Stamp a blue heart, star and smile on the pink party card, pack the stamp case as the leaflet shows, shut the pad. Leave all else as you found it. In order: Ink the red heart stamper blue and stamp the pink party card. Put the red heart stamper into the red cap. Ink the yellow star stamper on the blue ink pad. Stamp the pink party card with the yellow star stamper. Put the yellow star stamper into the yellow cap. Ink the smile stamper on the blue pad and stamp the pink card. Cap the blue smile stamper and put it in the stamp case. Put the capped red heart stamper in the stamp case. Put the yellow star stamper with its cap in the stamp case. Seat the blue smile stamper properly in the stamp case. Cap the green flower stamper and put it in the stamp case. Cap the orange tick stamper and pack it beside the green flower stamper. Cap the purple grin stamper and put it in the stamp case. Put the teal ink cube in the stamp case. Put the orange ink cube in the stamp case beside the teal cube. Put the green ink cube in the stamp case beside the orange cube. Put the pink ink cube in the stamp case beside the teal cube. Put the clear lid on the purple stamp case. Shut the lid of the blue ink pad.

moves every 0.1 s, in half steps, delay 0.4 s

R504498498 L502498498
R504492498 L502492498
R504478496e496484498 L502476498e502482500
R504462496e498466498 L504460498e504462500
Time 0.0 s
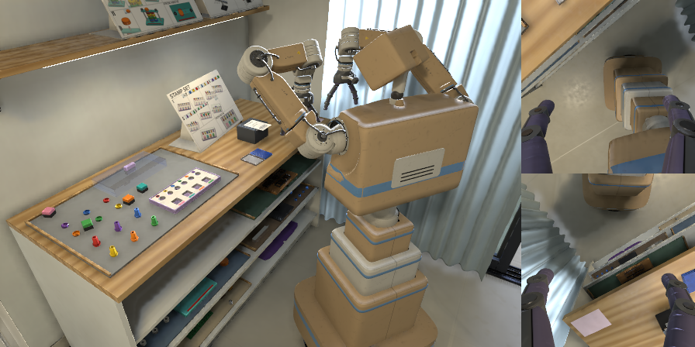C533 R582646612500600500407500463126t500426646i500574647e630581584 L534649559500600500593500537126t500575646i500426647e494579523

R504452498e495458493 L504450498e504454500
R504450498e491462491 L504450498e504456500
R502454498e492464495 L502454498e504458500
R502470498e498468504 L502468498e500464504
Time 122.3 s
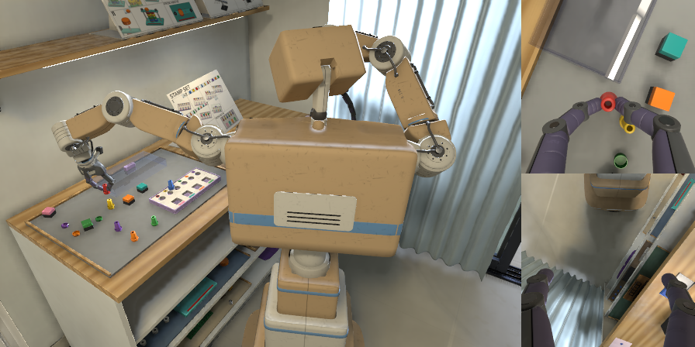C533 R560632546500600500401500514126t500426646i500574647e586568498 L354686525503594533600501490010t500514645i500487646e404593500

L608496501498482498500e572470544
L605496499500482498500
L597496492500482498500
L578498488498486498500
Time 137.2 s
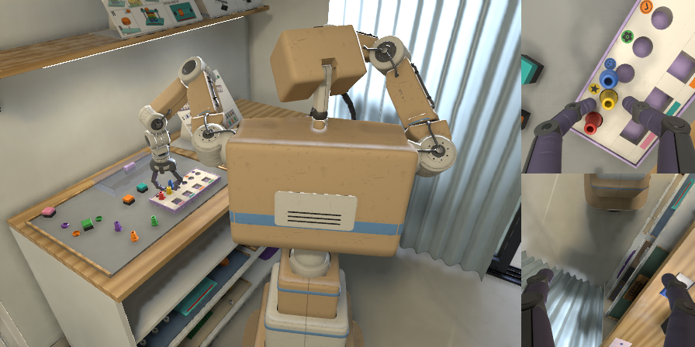C533 R560632546500600500401500514126t500426646i500574647e586568498 L408692531497598518600502504029t500524646i500478647e449587530

L501482512
hold
hold
L502500498
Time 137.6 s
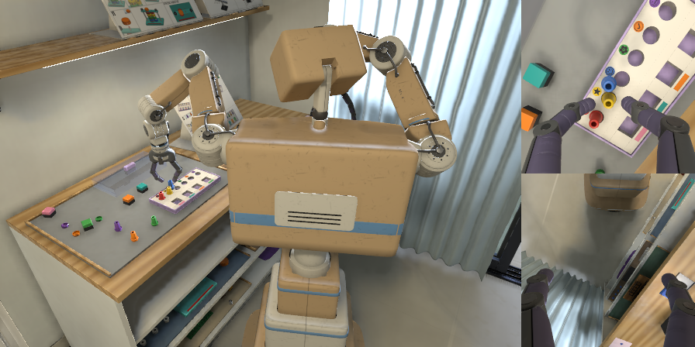C533 R560632546500600500401500514126t500426646i500574647e586568498 L409685535499598518600500504032t500525646i500476647e451582528

L501510506
L501522512
L501530510
L501532506
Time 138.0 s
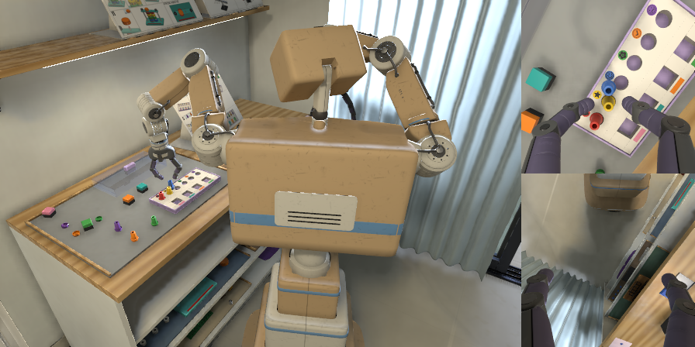C533 R560632546500600500401500514126t500426646i500574647e586568498 L408685536499598518600500504032t500525646i500476647e451582528

L502528500
L502518498500500500500
hold
L502500498
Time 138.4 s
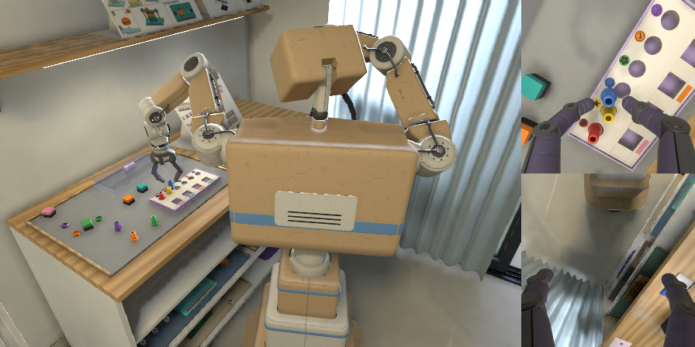C533 R560632546500600500401500514126t500426646i500574647e586568498 L408692538500598518600500504032t500525646i500476647e450587530

hold
hold
hold
L500496496t500495500i500506500
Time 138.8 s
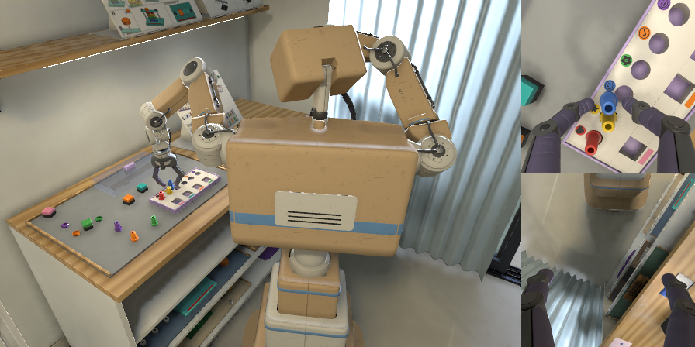C533 R560632546500600500401500514126t500426646i500574647e586568498 L408695538500598517600500504032t500525646i500476647e449589531

hold
Lt500495500i500506500
L502496498t500495500i500507499
Lt500495500i500507499
Lt500495500
Lt500495500i500505500
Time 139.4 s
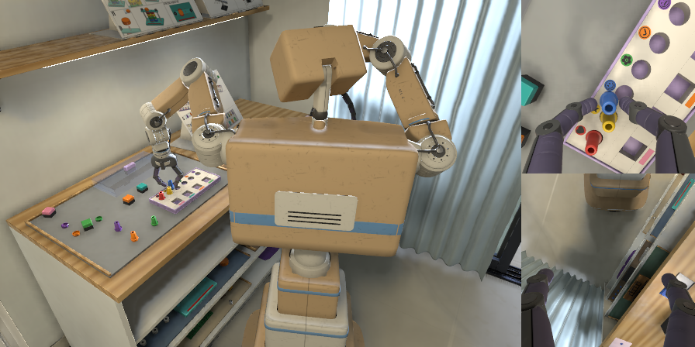C533 R560632546500600500401500514126t500426646i500574647e586568498 L408694538500598517600500504021t500520646i500481647e449589531

Lt500494498i500508497
Lt500489495i500517492
Lt500484492i500524487
Li500523488
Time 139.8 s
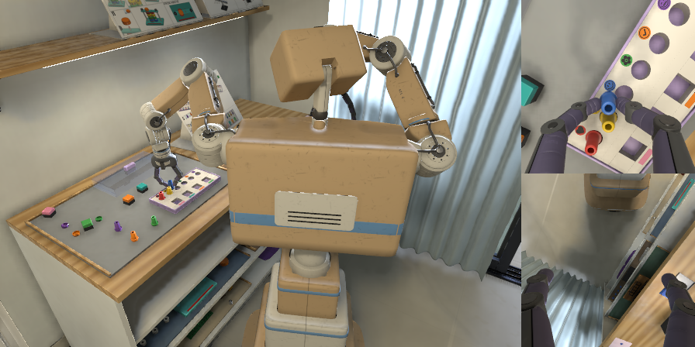C533 R560632546500600500401500514126t500426646i500574647e586568498 L408694538500598517600500504014t500516647i500485647e449589531

Lt500484493i500524489
L502494496
L502484498e502488496
L506472499e509478493
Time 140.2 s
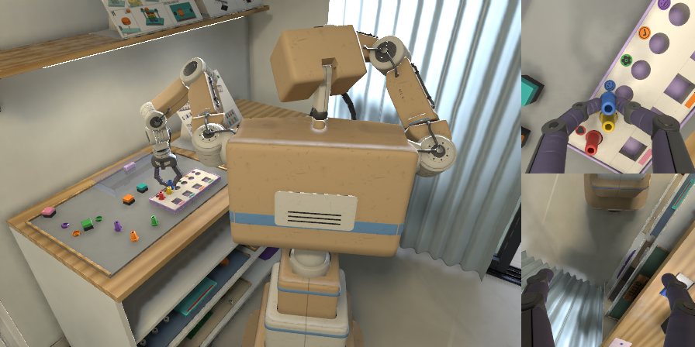C533 R560632546500600500401500514126t500426646i500574647e586568498 L408694538500598517600500504011t500514646i500487646e449589531

L514462501e519472492
L522456504
L524466504
L522476504
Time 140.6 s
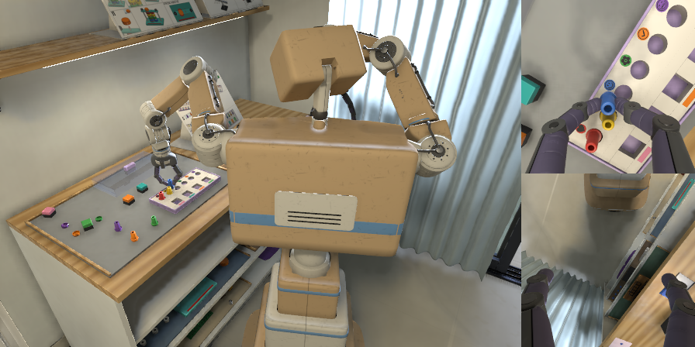C533 R560632546500600500401500514126t500426646i500574647e586568498 L409691538500598518600500504011t500514646i500487646e450587530

L512488501
hold
hold
hold
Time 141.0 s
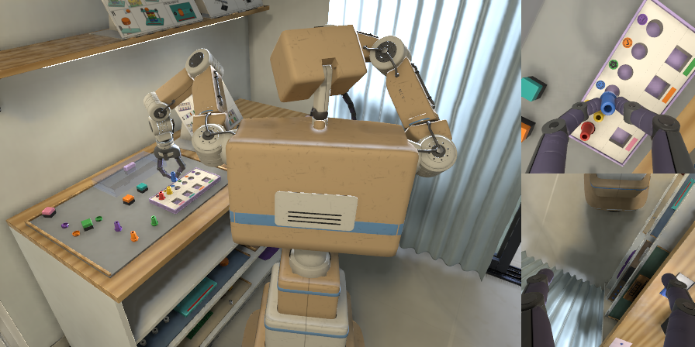C533 R560632546500600500401500514126t500426646i500574647e586568498 L413685540499598518600500504011t500514646i500487646e456581529

L502512498500500502500
L504528498
L502536498500500502500
L502538496
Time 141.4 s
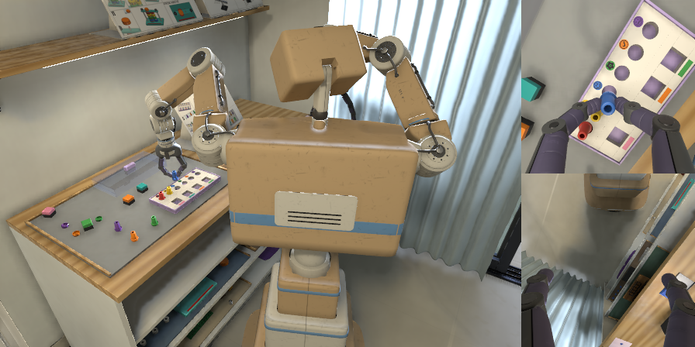C533 R560632546500600500401500514126t500426646i500574647e586568498 L413685540499598518600500504011t500514646i500487646e456581529

L502530496
L502520498
L502514498
L502512498
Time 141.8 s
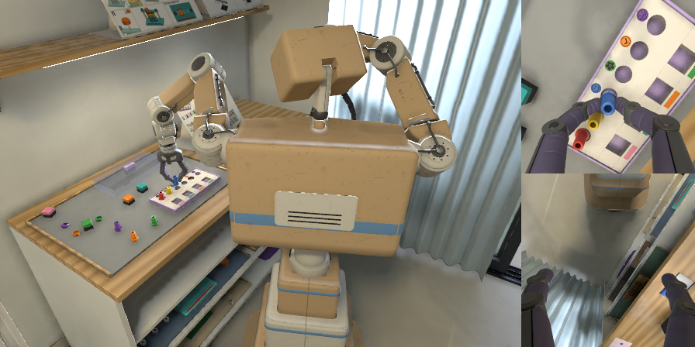C533 R560632546500600500401500514126t500426646i500574647e586568498 L414693540499599517600501504011t500514646i500487646e455587532

L500506496
L500500496500500502500
hold
hold
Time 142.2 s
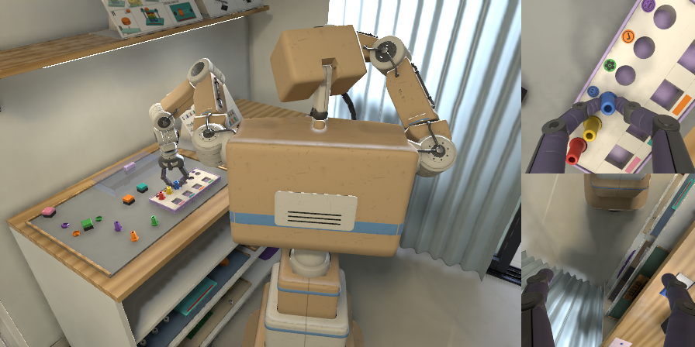C533 R560632546500600500401500514126t500426646i500574647e586568498 L414697540499599517600501504011t500514646i500487646e454591533

L500496498500500500500
hold
hold
hold
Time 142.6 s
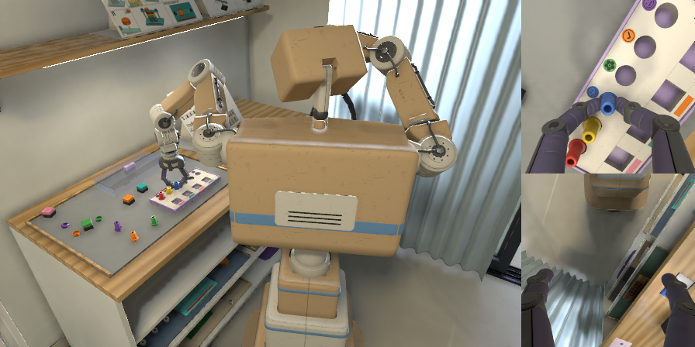C533 R560632546500600500401500514126t500426646i500574647e586568498 L414697540498599517600501504011t500514646i500487646e455591533

Lt500486494i500522489
Lt500494498i500510496
Lt500501500i500499500
Lt500503500i500498500
L502498498t500505500i500496500
Lt500507500i500493500
Lt500508500
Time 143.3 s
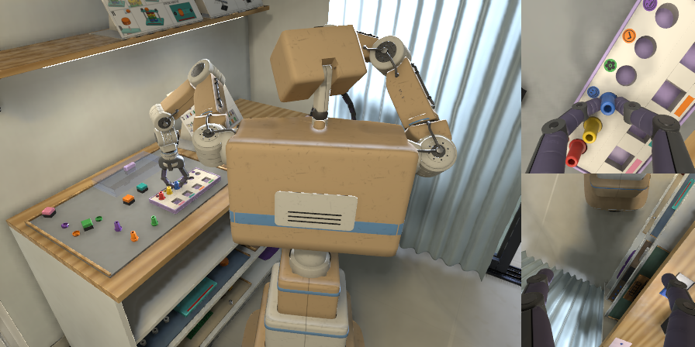C533 R560632546500600500401500514126t500426646i500574647e586568498 L414697540498599517600501504013t500515646i500486647e455591533

Li500496500
Lt500505501i500498500
L502488496i500498500
L502476496i500501500
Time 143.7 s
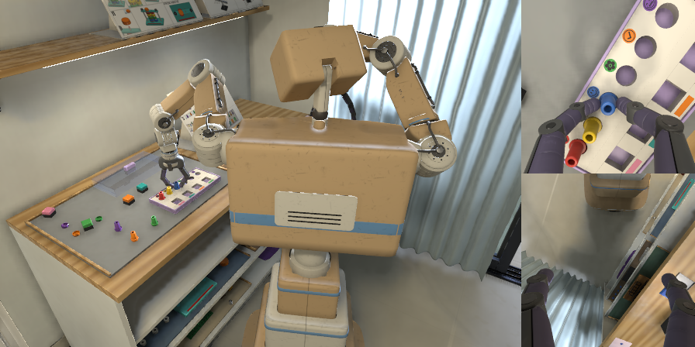C533 R560632546500600500401500514126t500426646i500574647e586568498 L414697540498599517600501504022t500520646i500481647e455591533

L500464498t500495499i500507498
L500458496t500498500i500501500
L492456477498496500500t500497500i500498500
L483460452496490500500t500501500
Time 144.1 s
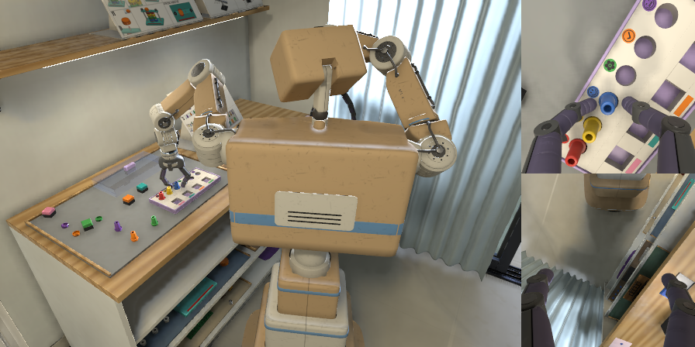C533 R560632546500600500401500514126t500426646i500574647e586568498 L414696540498599517600501504031t500526646i500478647e455589532

L469474432494486497500t500500499
L458486419492484497500t500501500i500498500
L461494414490482497500e447494485
L471496409490482497500
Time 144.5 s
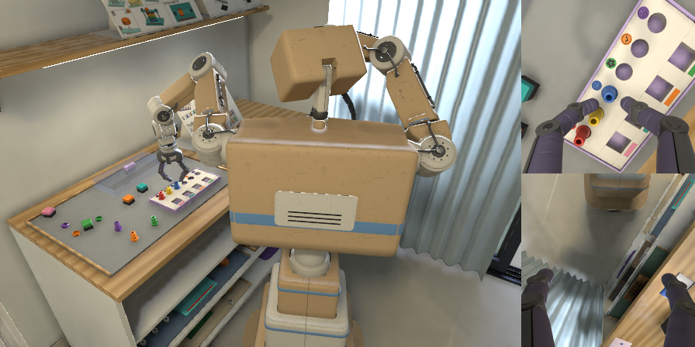C533 R560632546500600500401500514126t500426646i500574647e586568498 L412688537498599516600501506026t500523646i500480646e455583530

L482494404490482497500
L494494405490482499500i500499500
L502494404490482499500
L510494406490482497500
